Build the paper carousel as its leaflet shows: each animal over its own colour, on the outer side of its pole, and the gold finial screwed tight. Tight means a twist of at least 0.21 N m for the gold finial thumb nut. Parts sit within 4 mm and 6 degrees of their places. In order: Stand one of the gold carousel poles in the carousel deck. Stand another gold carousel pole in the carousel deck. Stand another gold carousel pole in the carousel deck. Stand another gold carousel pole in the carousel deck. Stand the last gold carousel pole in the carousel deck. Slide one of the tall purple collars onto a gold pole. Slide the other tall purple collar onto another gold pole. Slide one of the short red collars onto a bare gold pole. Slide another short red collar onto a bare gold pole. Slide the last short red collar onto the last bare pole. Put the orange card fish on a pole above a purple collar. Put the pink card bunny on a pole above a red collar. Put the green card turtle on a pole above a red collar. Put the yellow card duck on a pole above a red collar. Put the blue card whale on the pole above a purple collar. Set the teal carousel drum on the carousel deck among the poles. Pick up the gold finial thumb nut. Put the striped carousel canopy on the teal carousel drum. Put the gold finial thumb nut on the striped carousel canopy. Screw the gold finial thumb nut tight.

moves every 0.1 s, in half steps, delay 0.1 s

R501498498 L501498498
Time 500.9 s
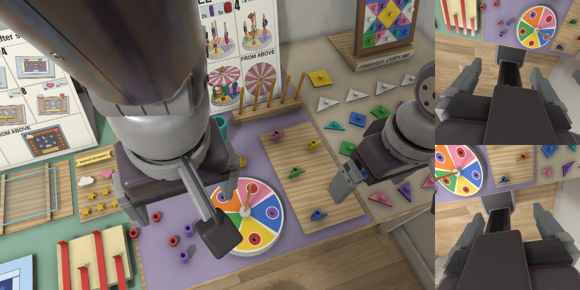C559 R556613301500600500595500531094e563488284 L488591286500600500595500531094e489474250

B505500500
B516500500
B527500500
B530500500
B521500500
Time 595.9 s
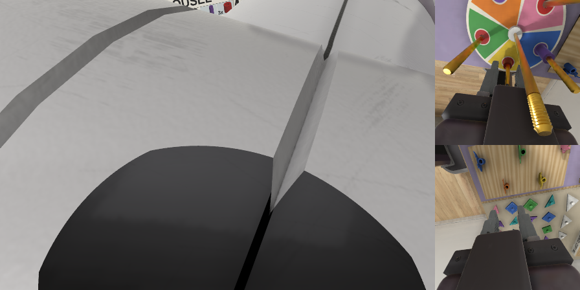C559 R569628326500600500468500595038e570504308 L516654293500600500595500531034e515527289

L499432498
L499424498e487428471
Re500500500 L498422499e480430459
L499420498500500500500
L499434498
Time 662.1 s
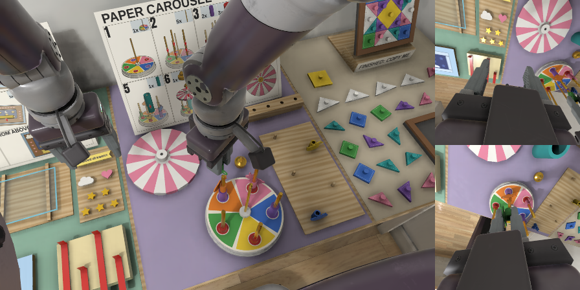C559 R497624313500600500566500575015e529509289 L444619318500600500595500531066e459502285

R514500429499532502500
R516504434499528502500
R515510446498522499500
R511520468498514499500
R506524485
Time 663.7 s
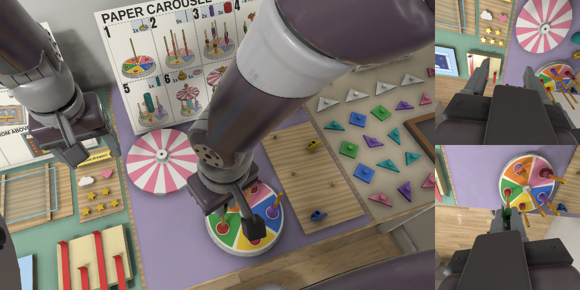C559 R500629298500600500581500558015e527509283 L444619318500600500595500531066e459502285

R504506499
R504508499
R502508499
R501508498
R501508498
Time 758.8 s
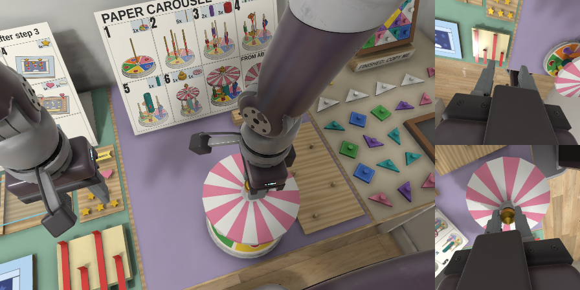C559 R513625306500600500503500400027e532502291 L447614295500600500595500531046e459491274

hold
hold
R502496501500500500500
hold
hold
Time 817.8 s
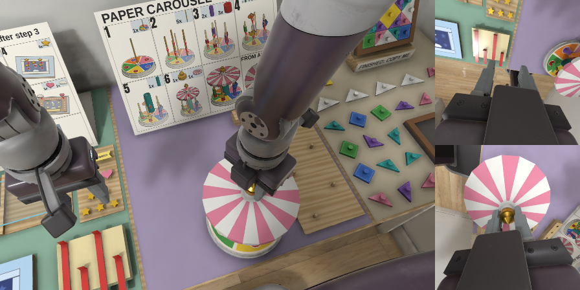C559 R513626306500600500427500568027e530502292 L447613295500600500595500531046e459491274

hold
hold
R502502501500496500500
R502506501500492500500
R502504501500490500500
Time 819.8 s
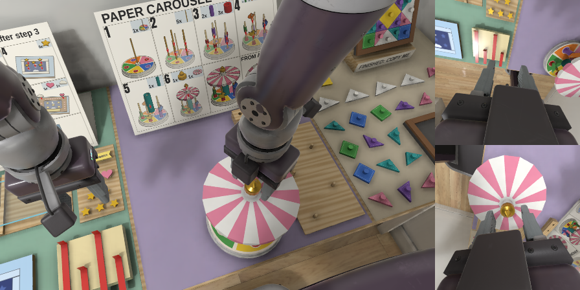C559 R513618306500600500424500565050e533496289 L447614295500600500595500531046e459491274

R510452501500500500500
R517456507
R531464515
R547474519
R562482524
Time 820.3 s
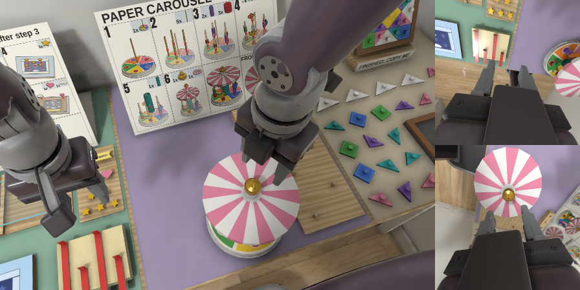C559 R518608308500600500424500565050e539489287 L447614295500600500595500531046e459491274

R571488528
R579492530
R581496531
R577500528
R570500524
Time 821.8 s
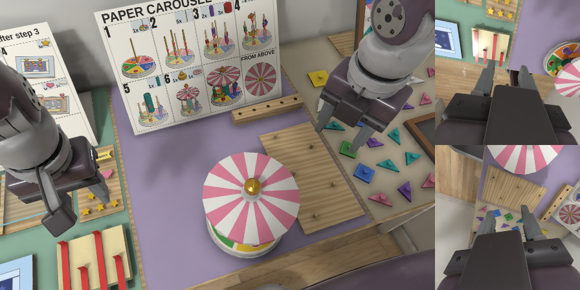C559 R547606320500600500424500565050e558485295 L447614295500600500595500531046e459491274

hold
hold
hold
hold
hold
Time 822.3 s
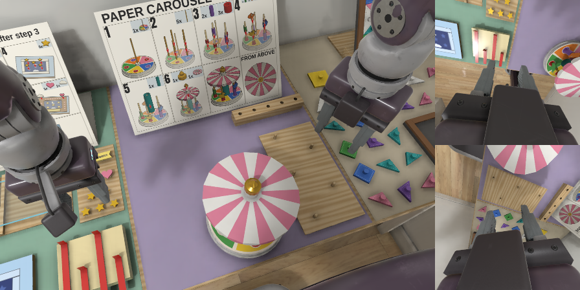C559 R547606320500600500424500565050e558485295 L447614295500600500595500531046e459491274

hold
hold
hold
hold
hold
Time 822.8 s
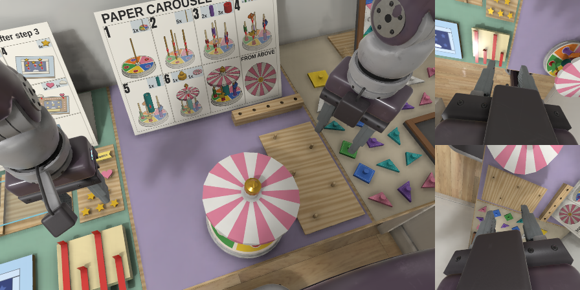C559 R547606320500600500424500565050e558485295 L447614295500600500595500531046e459491274

done
